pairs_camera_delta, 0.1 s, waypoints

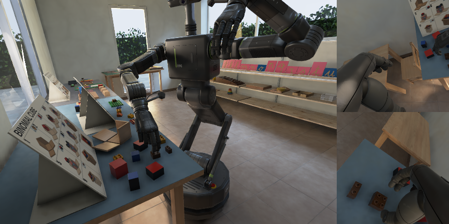R -61 130 677, 6 94 34, 40 29 -87, 47, tips 15 16 124, 24 78 125, 6 78 125, -10 41 66, -22 39 59. L 179 -202 570, 6 94 34, 62 -30 72, 96, tips 15 12 123, 21 -106 124, 4 -106 125, -13 -107 122, -28 -104 102. Base. Camera 1146, -6 -94 -34

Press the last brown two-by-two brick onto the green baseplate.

R: position x=+0 y=+0 z=+0 grip=-1 thumb thumb_x=+0 thumb_y=+0 thumb_z=+0 index index_x=+0 index_y=+0 index_z=+0 middle middle_x=+0 middle_y=+0 middle_z=+0 ring ring_x=+0 ring_y=+0 ring_z=+0 little little_x=+0 little_y=+0 little_z=+0 | L: position x=+0 y=+0 z=+0 rotation rx=+0.2 ry=+0.1 rz=-0.1 | base forward=+0 left=+0 turn_left=+0.0
